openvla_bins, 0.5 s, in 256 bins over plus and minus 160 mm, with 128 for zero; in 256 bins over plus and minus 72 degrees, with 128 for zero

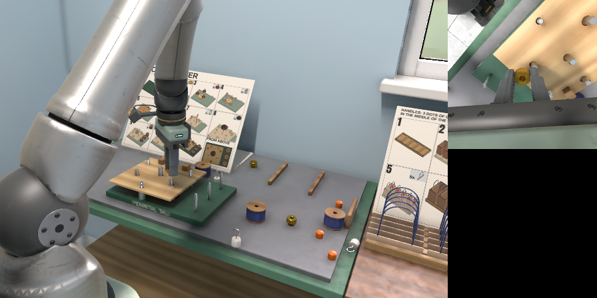R -130 48 985, -4 93 38, -43 -36 83, 22. Base. Camera 539, 5 -93 -38

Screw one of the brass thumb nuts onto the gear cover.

71 134 132 131 71 105 0 128 128 128
